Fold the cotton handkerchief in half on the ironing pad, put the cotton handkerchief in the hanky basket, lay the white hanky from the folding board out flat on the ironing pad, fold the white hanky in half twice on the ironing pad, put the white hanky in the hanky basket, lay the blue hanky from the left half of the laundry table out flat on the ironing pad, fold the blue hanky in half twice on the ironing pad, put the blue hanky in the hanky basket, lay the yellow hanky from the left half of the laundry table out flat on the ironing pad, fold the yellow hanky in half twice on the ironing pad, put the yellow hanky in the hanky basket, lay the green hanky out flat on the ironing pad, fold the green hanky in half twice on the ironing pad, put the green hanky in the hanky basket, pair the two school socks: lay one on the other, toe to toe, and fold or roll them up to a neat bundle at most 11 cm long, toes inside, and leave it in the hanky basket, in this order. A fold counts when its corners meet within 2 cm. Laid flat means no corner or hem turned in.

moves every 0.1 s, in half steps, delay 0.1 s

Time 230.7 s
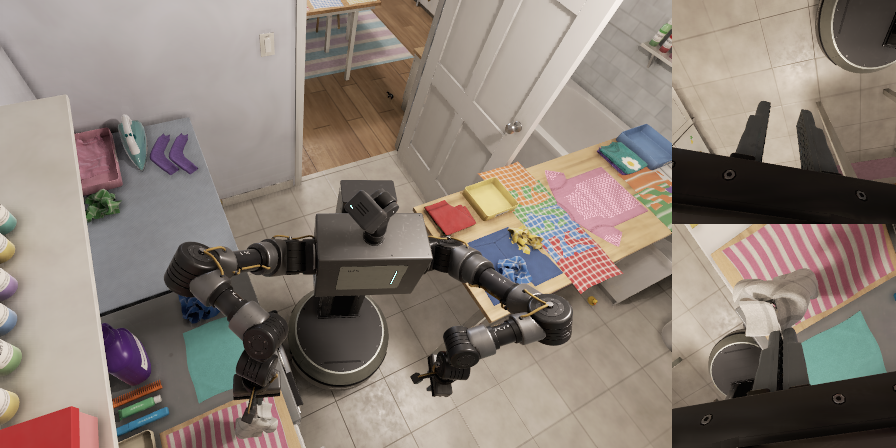C556 R476775291494598481401492489002e438702350 L606809312500600500501500600028e660718333

hold
hold
hold
hold
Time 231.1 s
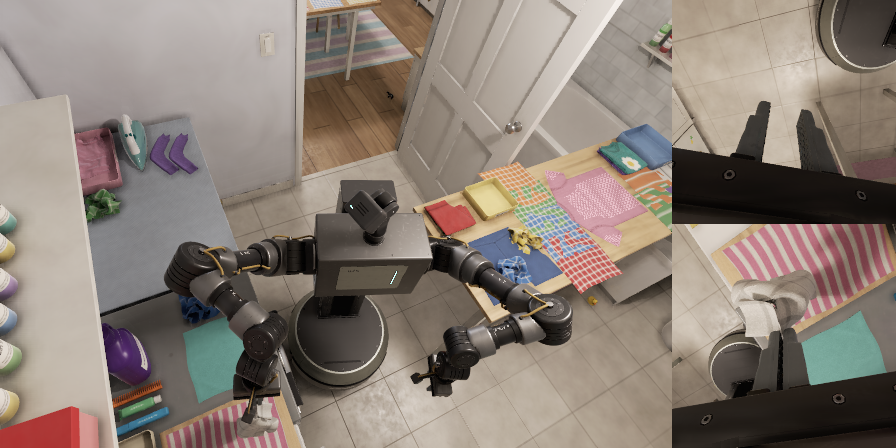C556 R476775291494598481401492489002e438702350 L606809312500600500501500600028e660718333

hold
hold
hold
hold
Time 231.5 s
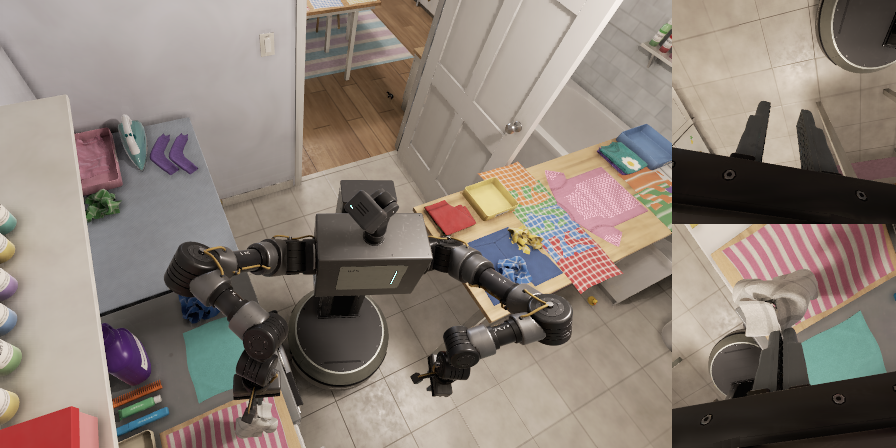C556 R476775291494598481401492489002e438702350 L606809312500600500501500600028e660718333

hold
hold
hold
hold
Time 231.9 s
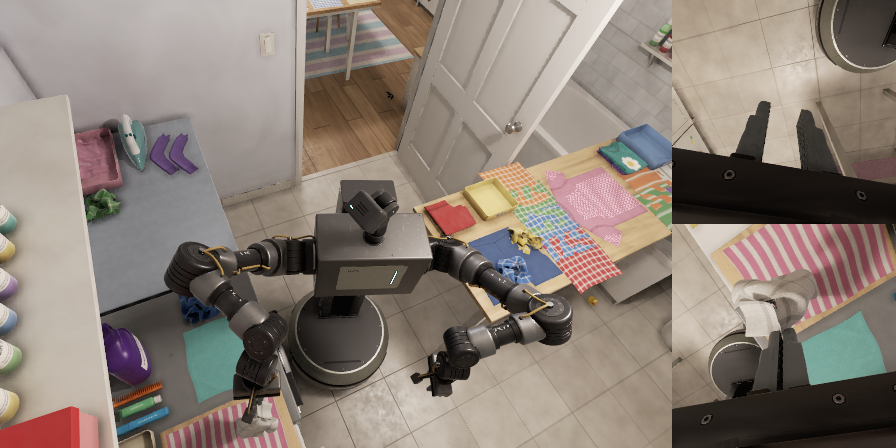C556 R476775291494598481401492489002e438702350 L606809312500600500501500600028e660718333

hold
B499500503
B496500512
B492500526
R503498502 B487500541
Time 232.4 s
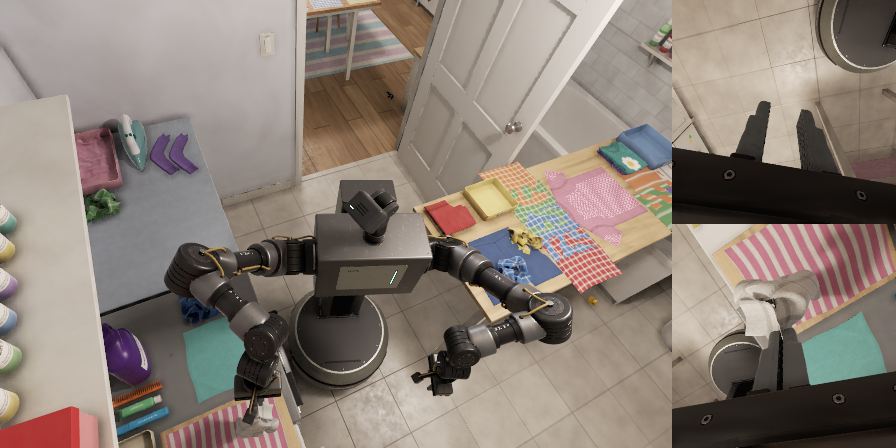C556 R479775290495598481401492487002e441702348 L608809314500600500499500600028e663718338

L505498504 B483499553
R506496502 L506498505 B480499563
B477499570
B476498573
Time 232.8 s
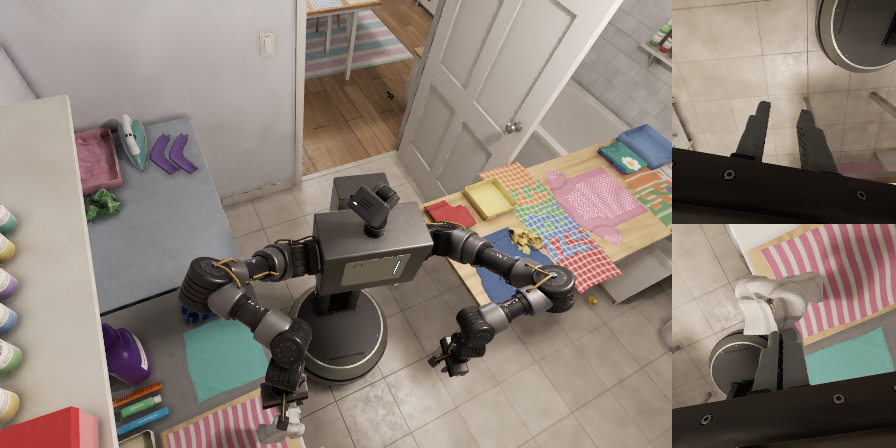C556 R497775287498598480404492473002e450702340 L622809329500600500485500599028e672718359

L498500501 B476498574
B477498571
B479499563
R499502498499500498500 B481499556
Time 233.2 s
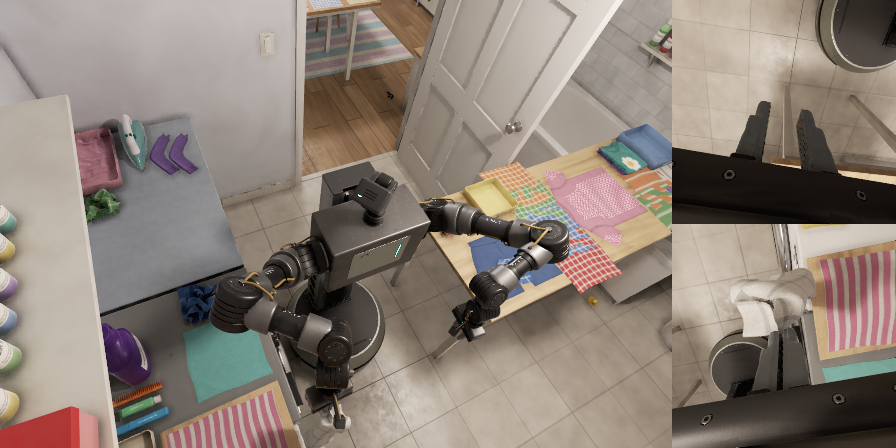C556 R529774289502598480413492451002e472702327 L639809359500600500462500592028e681718404

R497502499 B485499545
B490499531
R497500497 L498500496 B495500517
L498500495 B496500505
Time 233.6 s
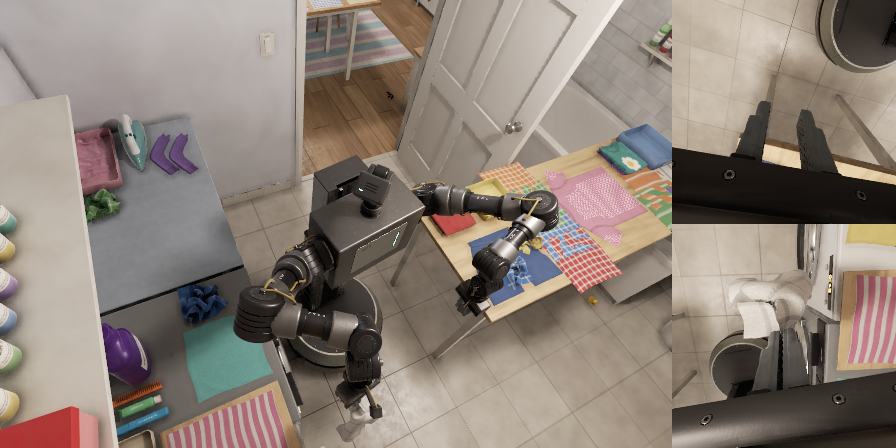C556 R543774292505598480420492441002e480702324 L645809375500600499451501587028e681718420

B492500499
B485500499
B476500499
B467500499
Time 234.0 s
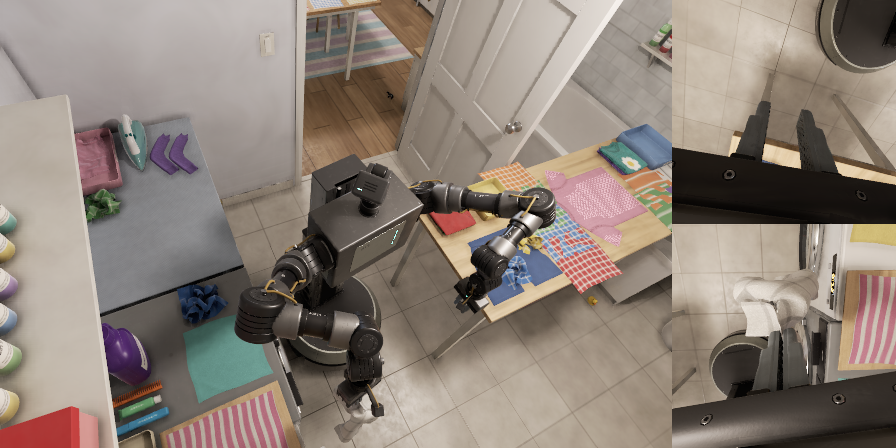C556 R542775294505598481420493440002e479702326 L643810377500600500451500587028e679718424

B460500499
R497498503 B453500500
B447500499
B442500499
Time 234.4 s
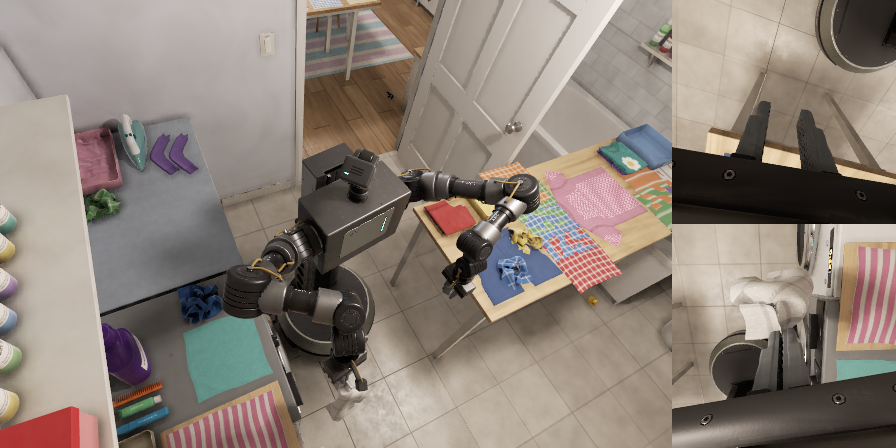C556 R532775309506598480420492441002e469702340 L633809392500600500451500587028e670718437

B437500499
B434500499
B432500499
B429500499
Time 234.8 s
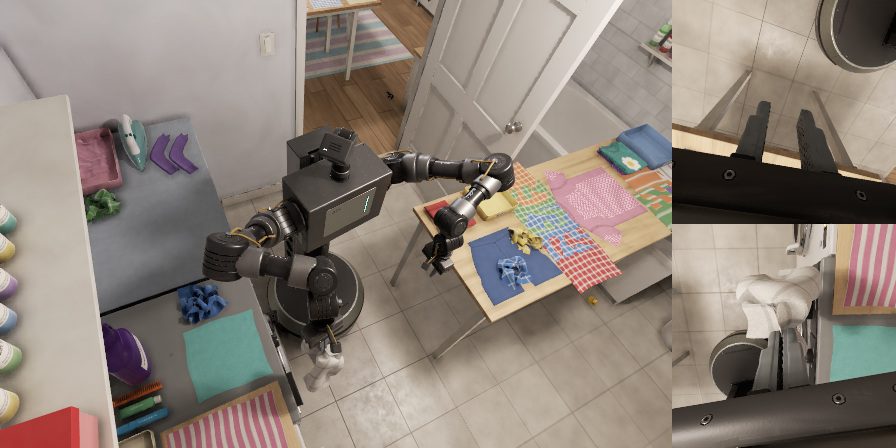C556 R514774334506598480420492441002e449702369 L616809417500600500451500587028e650718465

B429500500
B430500500
B432500499
B435500499
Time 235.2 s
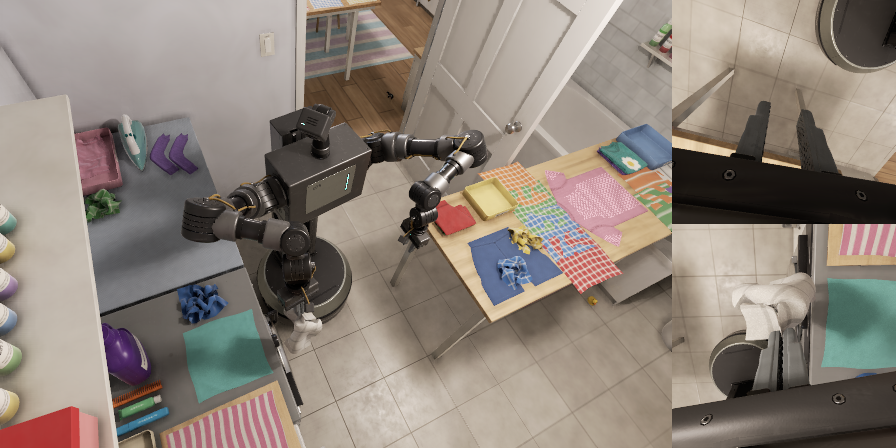C556 R499774357506598480420492441002e436702388 L601809439500600500451500587028e637718484

R501502497 B438500499
B442500499
B448500499
B454500500
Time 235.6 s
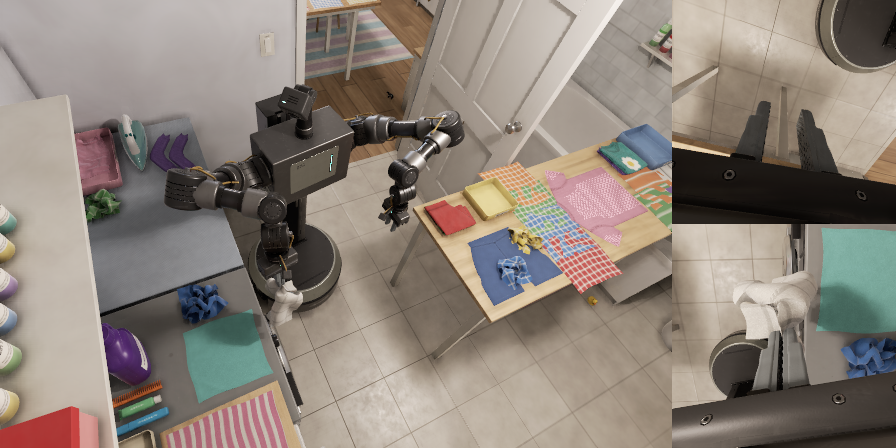C556 R483775379506598480420492441002e421702411 L585809461500600500451501587028e622718506

B461500500
B469500500
B478500500
B486500500
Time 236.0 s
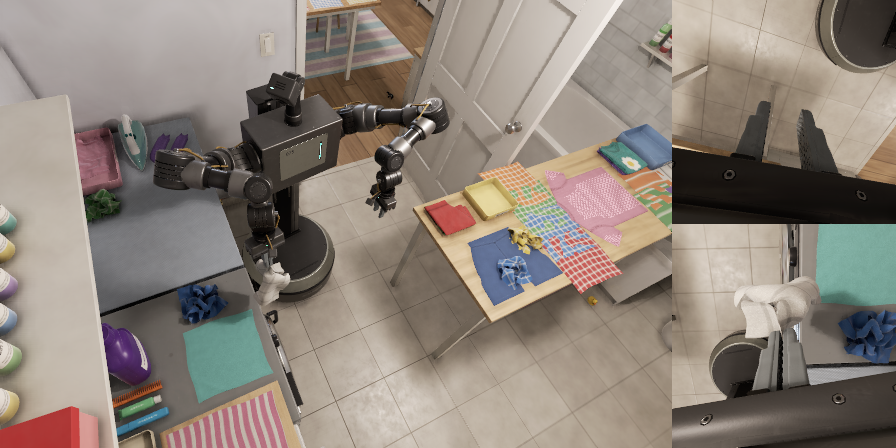C556 R473774394506598480419492441002e411702425 L575809476501600499451501587028e612718521

B493500500
B499500497
B501500491
B500500483
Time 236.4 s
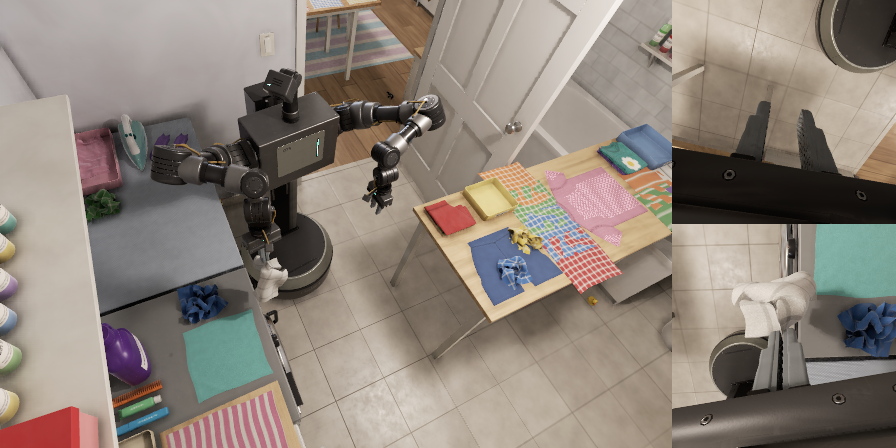C556 R471775397505598480419492442002e408702429 L573809478500600500452500588028e610718522

B500500476
R495498503 L496498500 B500500469
B500500462
B500500455
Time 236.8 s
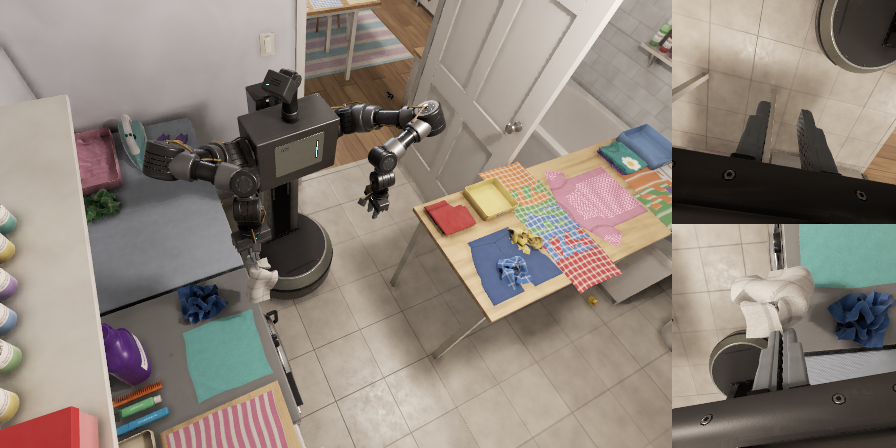C556 R459774398504598480415492448002e397702436 L567809471500600500459500591028e607718510

B500500450
R497500499 B500500445
B500500438
B500500433
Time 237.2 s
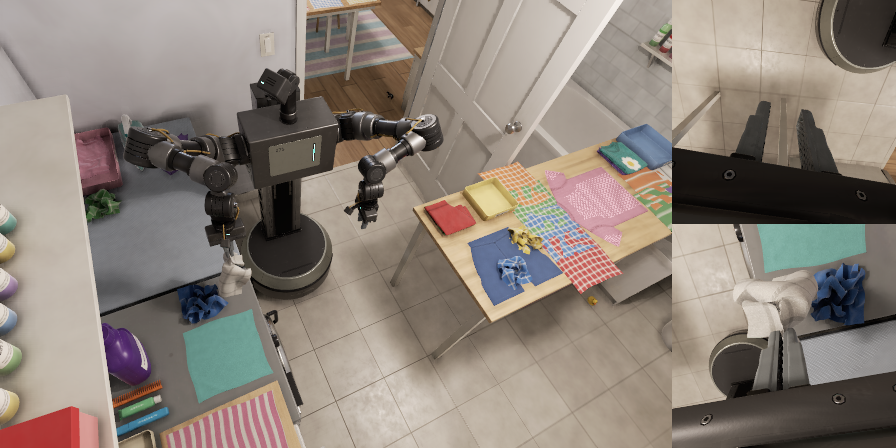C556 R439775401501598479409492460002e385702446 L557809459500600500472500596028e602718495

R498500501 B500500429
L497500500 B500500427
B500500423
B500500419
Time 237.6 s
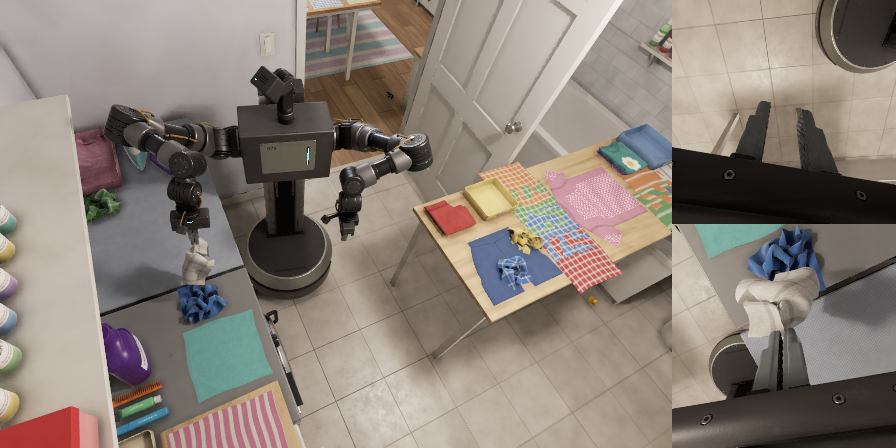C556 R409775412497598480402493480002e366702468 L537809444500600500492500600028e589718470

B500500418
B500500417
R499500502 B500500414
B500500416
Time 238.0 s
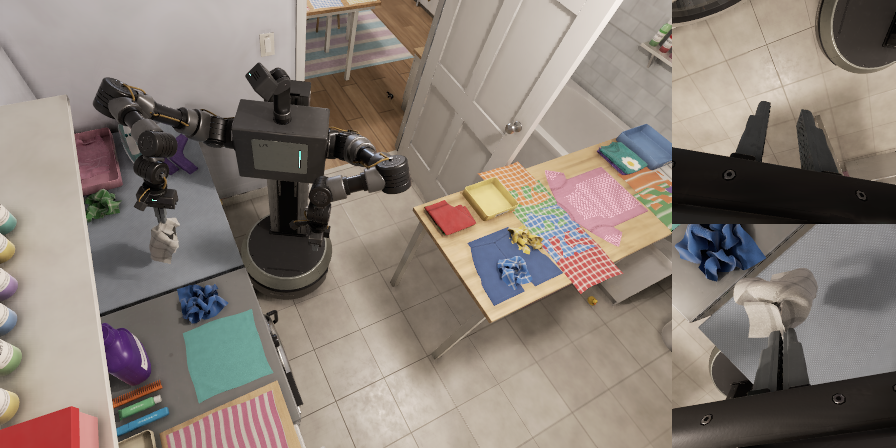C556 R379775433492598481400493505002e350702498 L510810432500600500517500599028e567718444

B500500417
B500500418
R502498501 B500500419
B500500421
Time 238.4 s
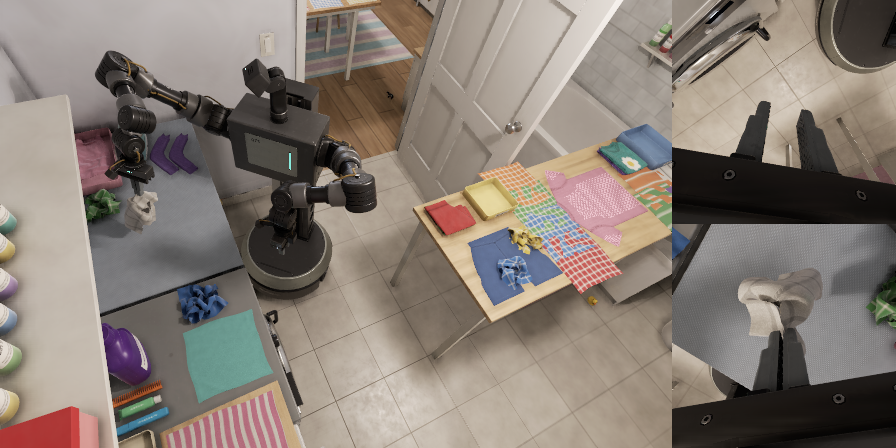C556 R353775461487598484405493530002e342702531 L480809428500600500541500591028e538718425

B500500424
B500500429
B500500432
B500500437
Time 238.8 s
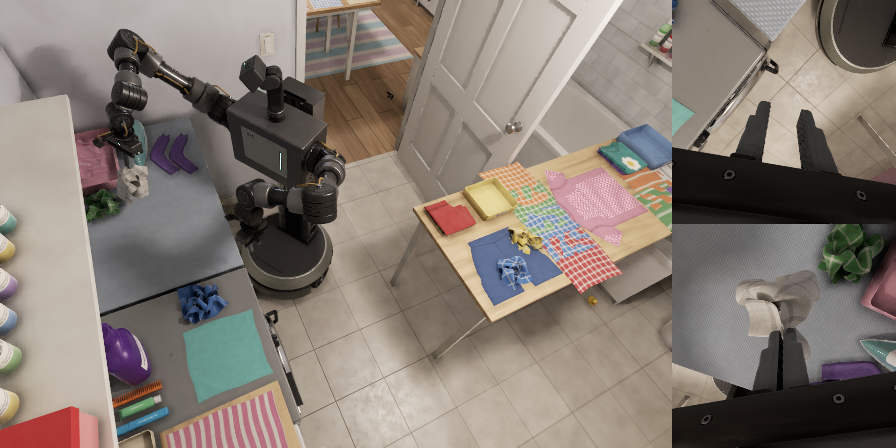C556 R337775492484598487414493551002e342702562 L453809430500600500561500579028e509718414

B500500442
B500500447
R502500498 B500500454
L502500498 B500500460
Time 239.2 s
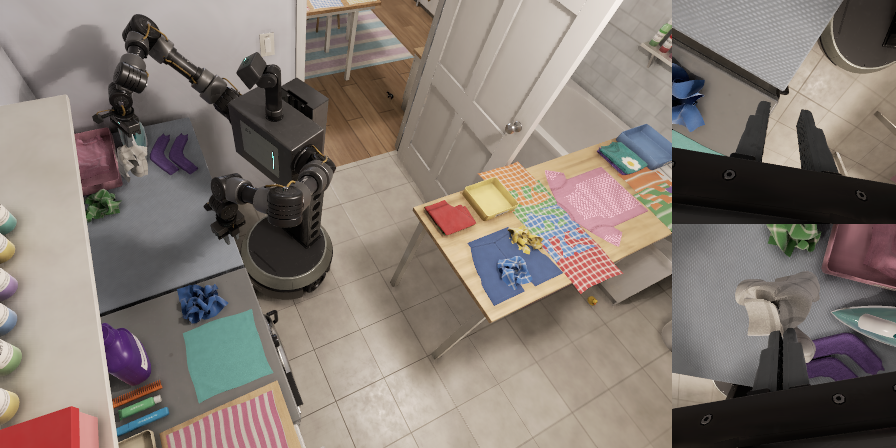C556 R330775518482598490425493565002e347702586 L433809436500600500574500567028e485718410

B500500466
B500500473
L502500499 B500500481
B500500487
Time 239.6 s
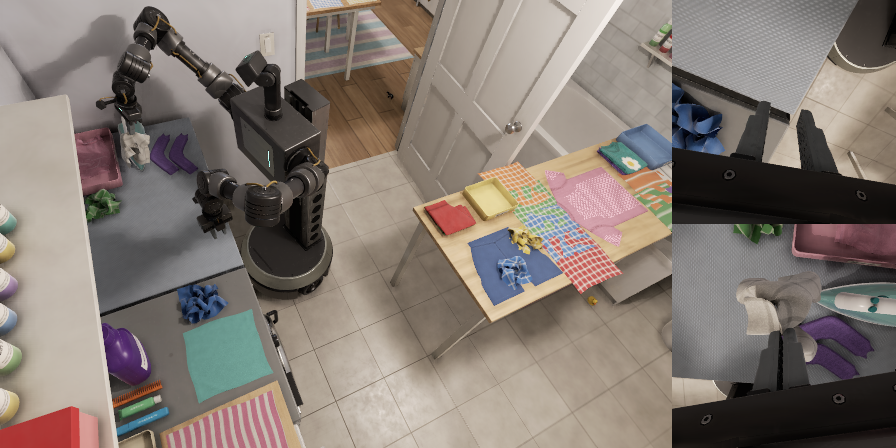C556 R328775533481598492432493573002e352702599 L422809441500600500581500559028e471718410

R501498497 L504500499
hold
hold
hold
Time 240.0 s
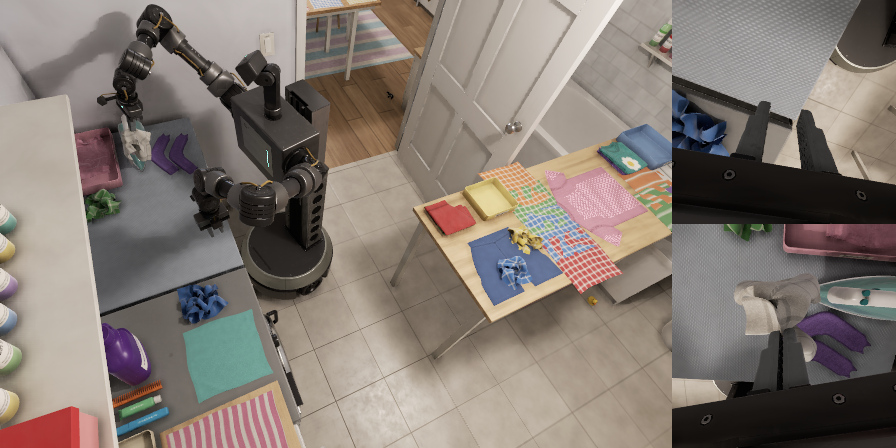C556 R328775536481598493434493574002e354702602 L420809442500600500582500557028e468718410

R500500500
hold
hold
hold
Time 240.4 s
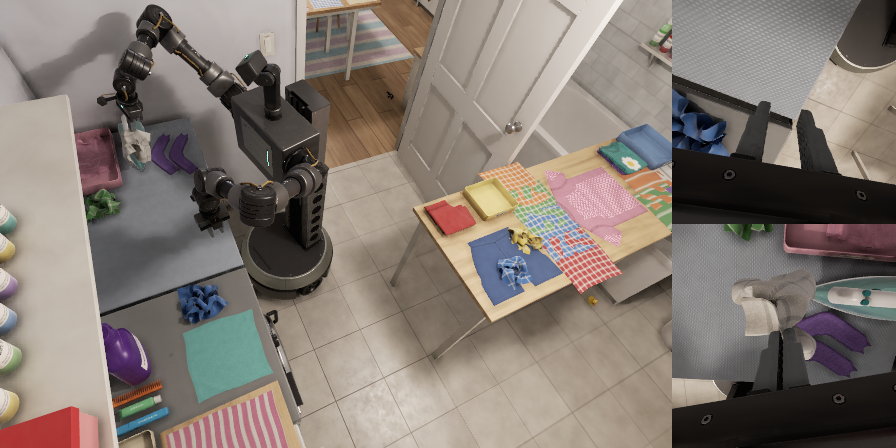C556 R328775536481598493434493574002e354702602 L420809442500600500582500557028e468718410

hold
hold
E508501
E529503
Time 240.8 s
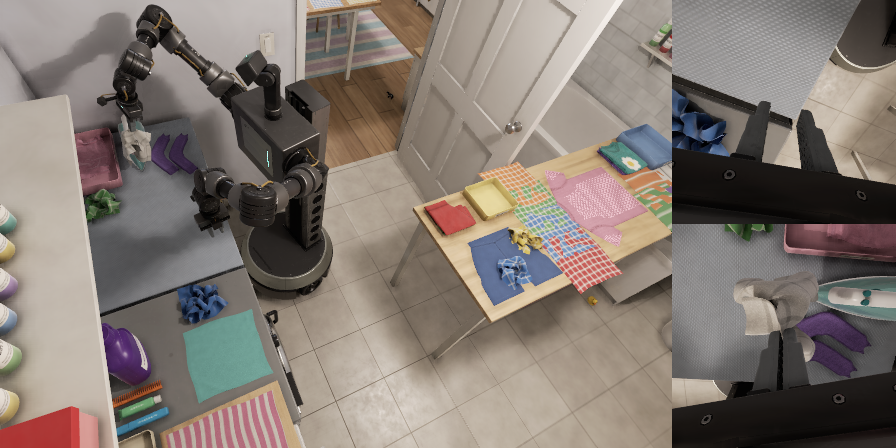C556 R328775536481598493434492574002e354702602 L420809442500600500582500557028e468718410

E561506
E595510
E622513
E637514
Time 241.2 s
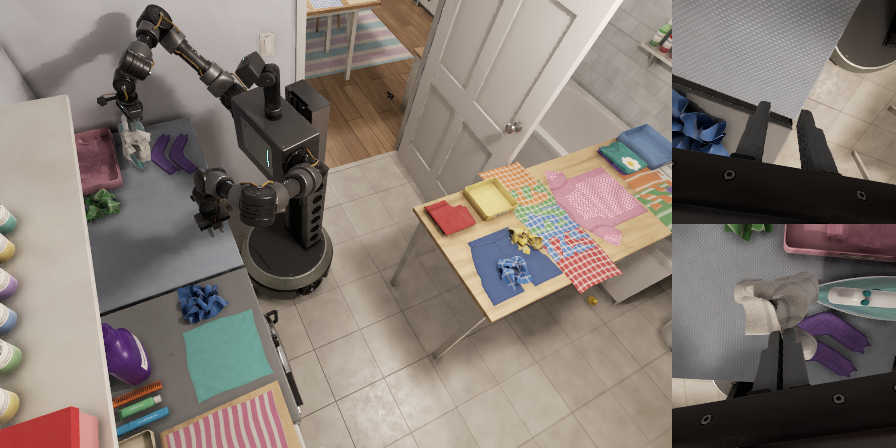C556 R328775536481598493434492574002e354702602 L420809442500600500582500557028e468718410

E638514
E625513
E598510
E562507
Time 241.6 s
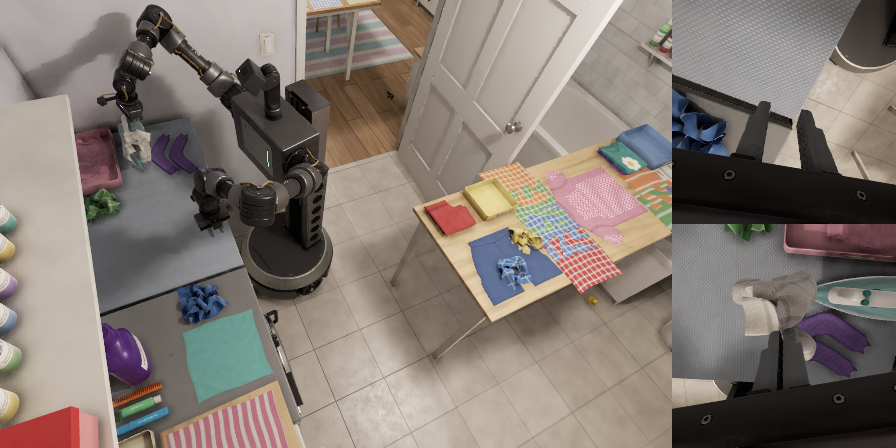C556 R328775536481598493434492574002e354702602 L420809442500600500582500557028e468718410

hold
hold
hold
hold
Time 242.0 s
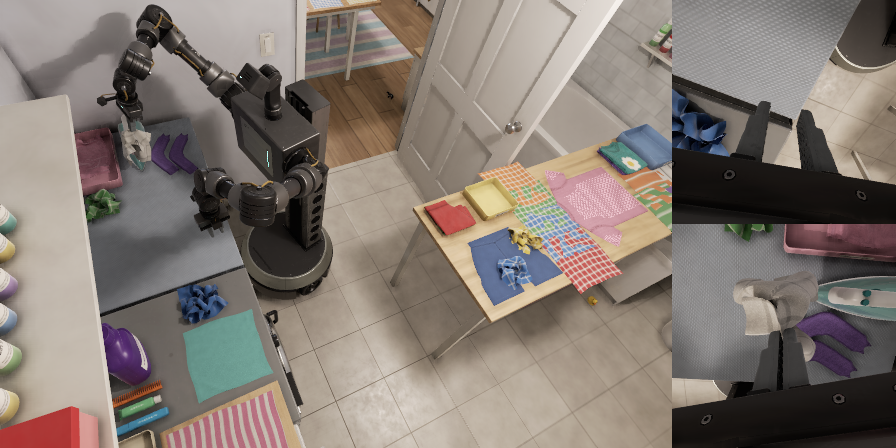C556 R328775536481598493434492574002e354702602 L420809442500600500582500557028e468718410

hold
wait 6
R501498498 L499500502502500501500
R503498497500502500500 L496500505
L497500503502500501500
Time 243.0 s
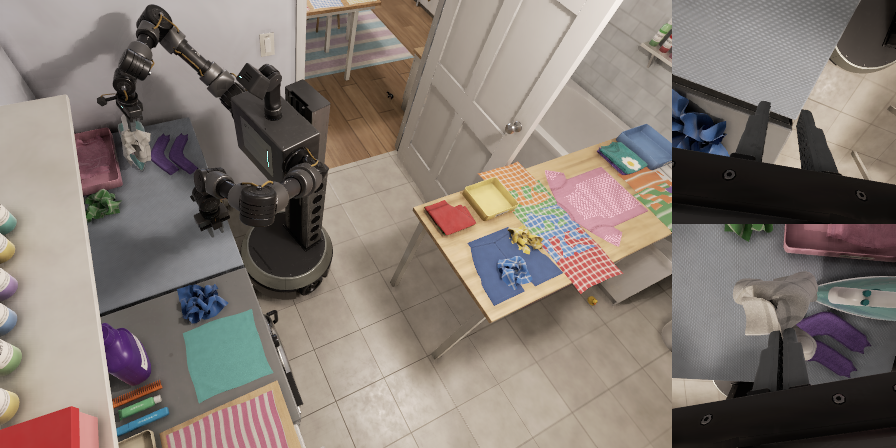C556 R328775536481598493434493574002e354702601 L420809442500600500582500557028e468719410

hold
R501500498 L499500502502500501500
R503498497497502500500 L496502505500500503500
R504496495497504500500 L492502506503498505500
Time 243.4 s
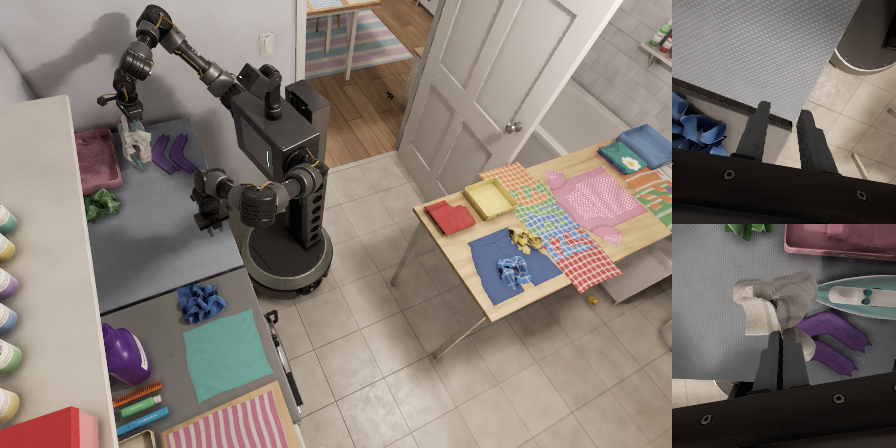C556 R328774535481598493434493575002e354702601 L419810443499600501582500557028e468719410

R506496492497504500500 L489502509505498507500
R507494488496506499500 L485502511506498508500
R509494486496506499500 L484504513508498509500
R509492486496508499500 L481504516509498511500
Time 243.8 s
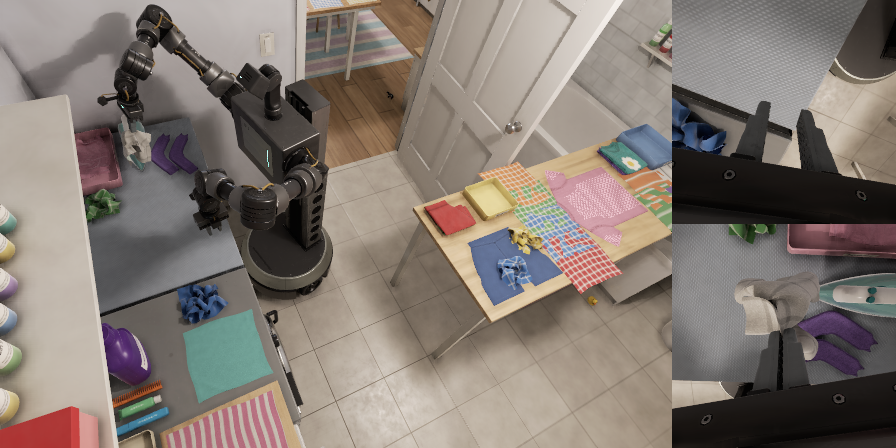C556 R329774534480598491437494577002e354702601 L417810445495600504582502558028e469720409

R510492485496508499500 L479504519509498511500
R513490482493510499500 L475504521510498513500
R514490480493510499500 L471504525513498516500
R514490478493512499500 L470506527514498517500
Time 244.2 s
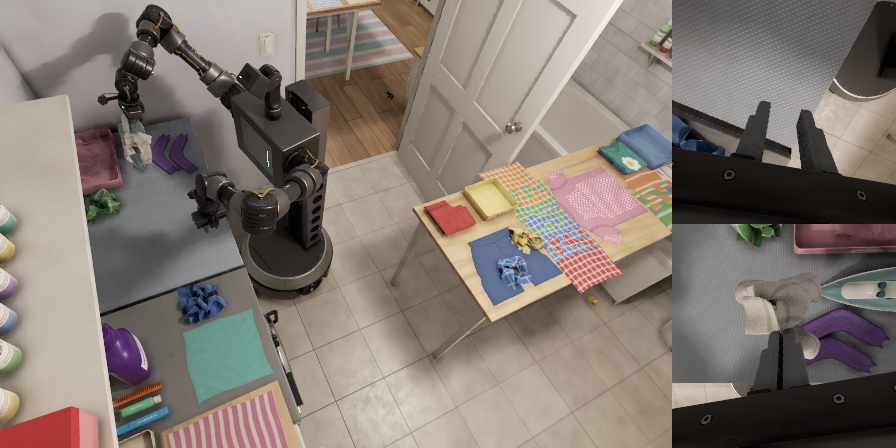C556 R332772530480597488442498581002e354701600 L412811449485598511580505559028e470725406

R516488474491514498500 L467506527516496519500
R519486471490516499500 L464506530517496520500
R520486470488516498500 L460504535519496524500e507534482
R521484468488516498500 L459504536519496524500
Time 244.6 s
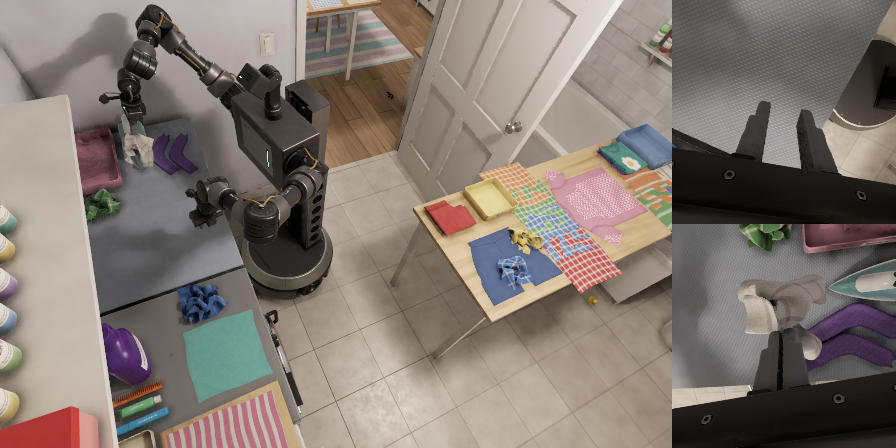C556 R334770526480597485449503586002e355700598 L406812454474594520578508562028e470730403

R519484469488516498500 L459502533519496524504
R520482467488518498500 L457498532522496526500
R520480464488520498500e513488485 L457492532524496528500
R522478461486520498500e514486483 L457488532525496529500
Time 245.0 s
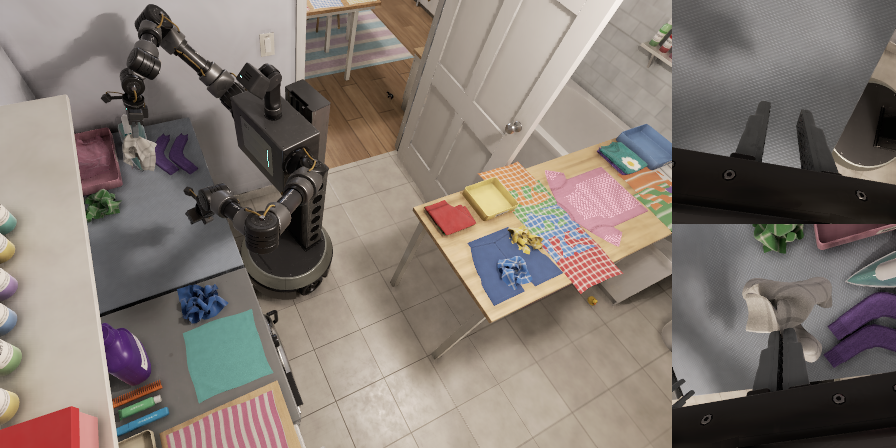C556 R338766519479595479460511591002e355699595 L397812462458585532575512565029e471739399

R522476461486522498500 L456484531525494532500
R521476463486522498500 L457482529525494532500
R521478463486522498500 L457482529525494532500
R521478463486522498500 L458480528525494532500
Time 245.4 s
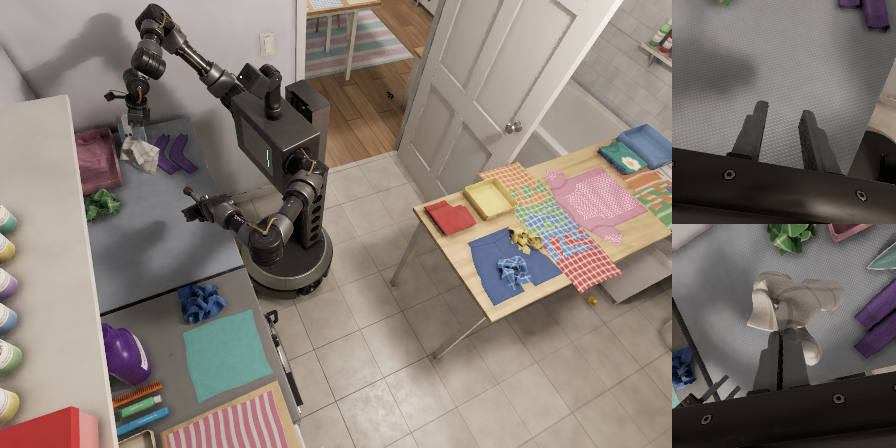C556 R343761511476593474475520595002e358696591 L388810468441567544569515571032e474751395

R521476463486522498500 L463480526527494530500e506572492
R520476464486522498500 L469478521527496530500e514568493
R520476464486522498500 L474476515525496532500e517574496
R517476464486520498500 L478474510524494531500e521584497
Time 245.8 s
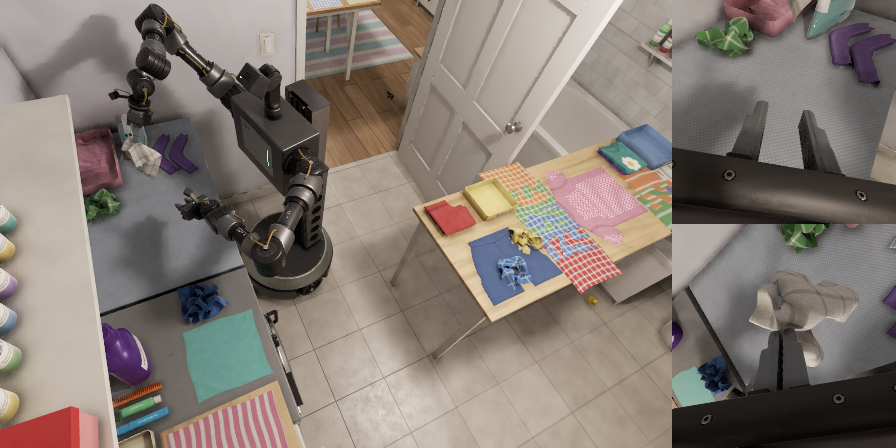C556 R347756502472590468492531595002e361694586 L380805474426541553563515576032e476769393

R517472464486520498500 L479472506525494532500e520584501
R518474466486522498500 L482474506525494532500
R517476467486522498500 L485476506525494532500
R516474469486522498500 L489474504524494531500
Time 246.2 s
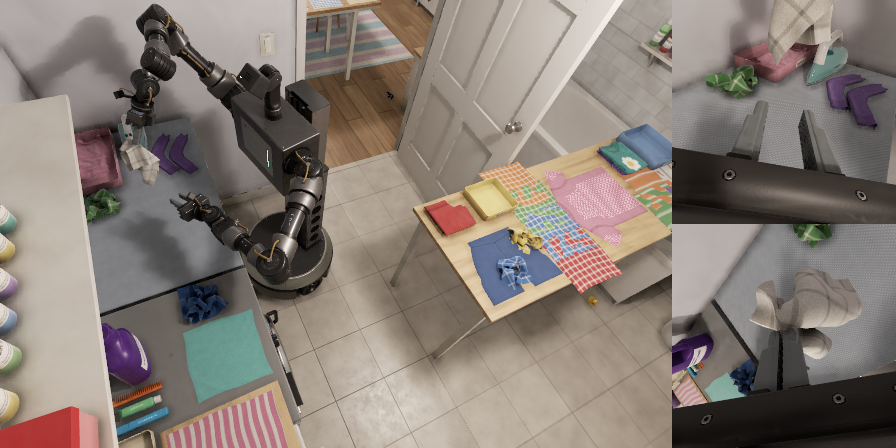C556 R350752496468588464505539592002e363691582 L376800475418518554557514581032e479781394

R514476470487520500500 L492476501524496528500
R513478475487518500500 L495480496522496526500
R513478475488518498500 L501484493522496526500
R511480478488518498500 L506484490521496525500
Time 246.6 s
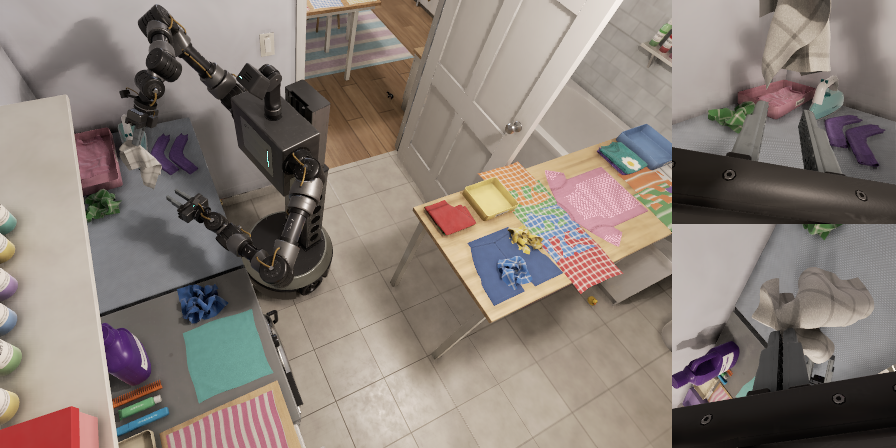C556 R353747489463584461519548586002e367689577 L374795475415493552552511585032e481796397

R511480478490516499500 L510486488519496524500e510548519
R511480481490514499500 L510488488518496523500
R510482482490514499500 L509490489516496521500
R509484484491514498500 L506490490516496519500
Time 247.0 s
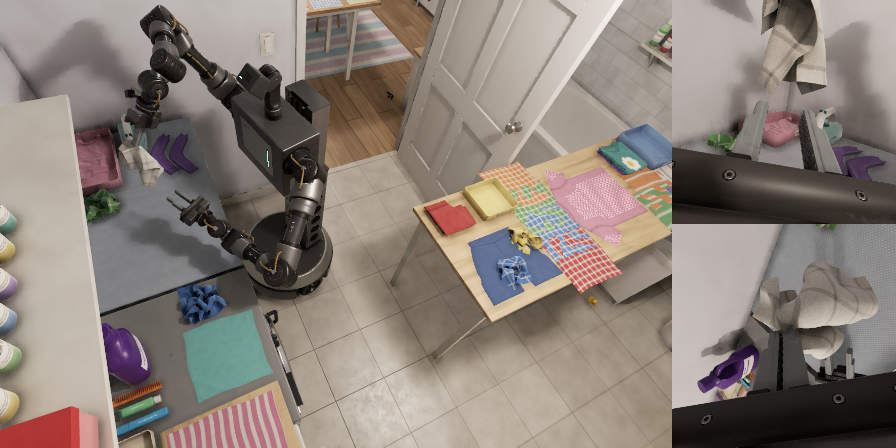C556 R356743485459582459529554579002e371687573 L376792473417472547548507588032e483807401

R507486485493512499500e520490488 L508490491514496517500
R507488488493510499500 L506492492512498513500
R506490490494508500500 L506492492511498512500
R505490491494508500500 L505492494508498512500
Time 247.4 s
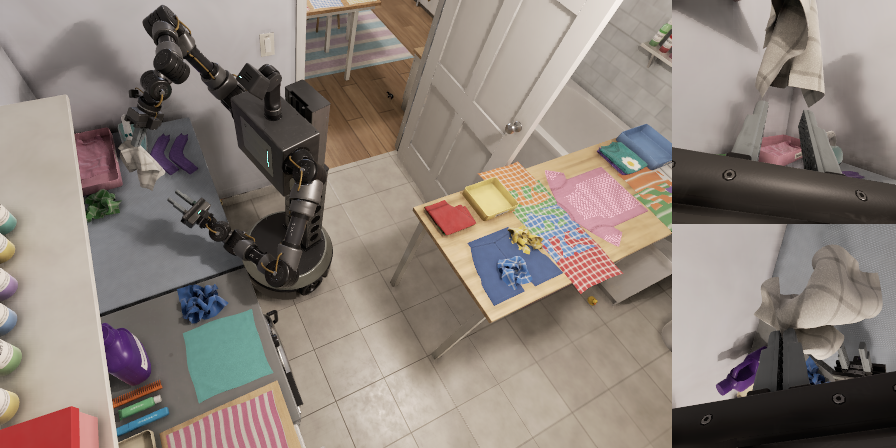C556 R358739481456580458537558572002e375685570 L377790470420456541545503589032e484815406

R505492491496508499500 L505494494508498512500
R505492491496506499500 L504496495508498509500
R504492493497506500500 L504496495508498506500
R503494497497504500500 L503498497505500504500
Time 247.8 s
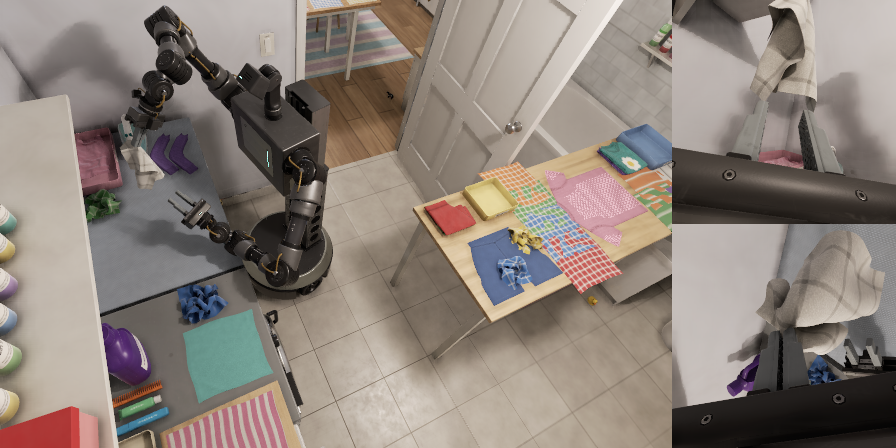C556 R358738480454578458540560569002e376684568 L378789469423449537543501590032e484819408

R501496498 L501496498502500504500
R501498498498502499500 L501498498
L501498498502500501500
L501500498502500501500
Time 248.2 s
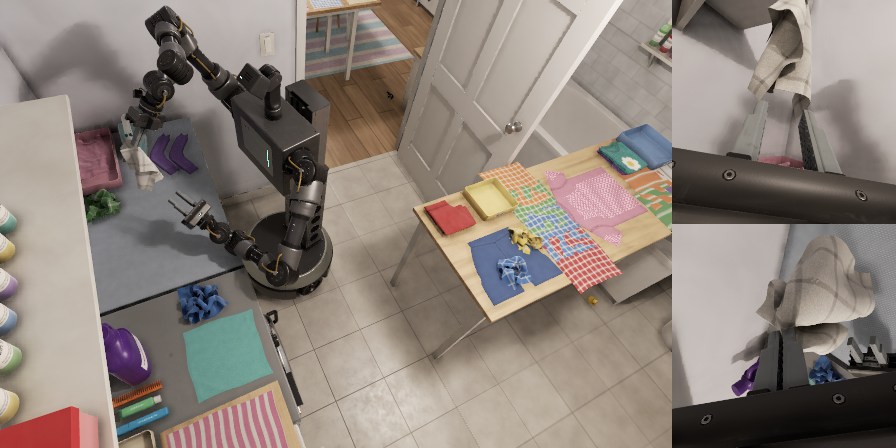C556 R359737479454578458542561567002e377684568 L378789469424446537543501590032e484820409

L500500500
R500498500
hold
hold
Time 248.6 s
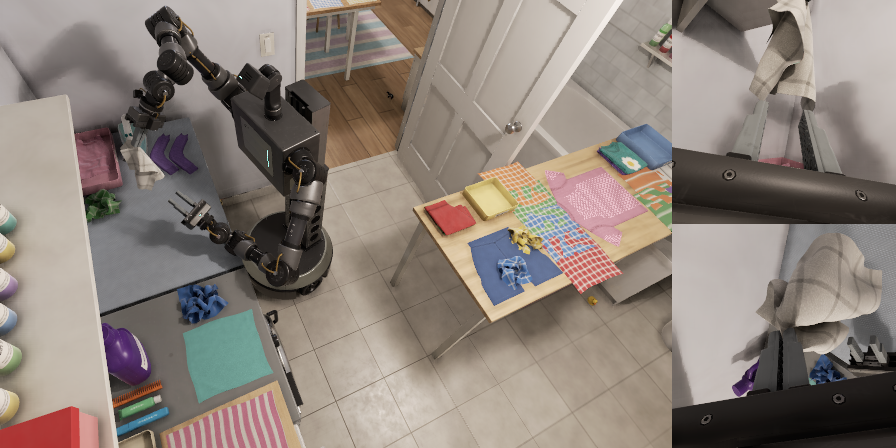C556 R359737479454578458542561567002e377684568 L378789468424446536543500590032e484820409

R500500500
hold
hold
hold
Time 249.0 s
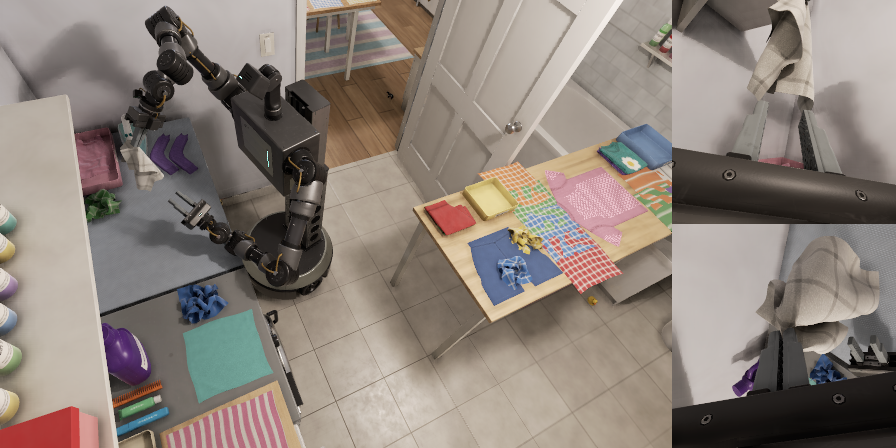C556 R359737479454578458542561567002e377684567 L378789468424446536543500590032e484820409

hold
hold
hold
hold
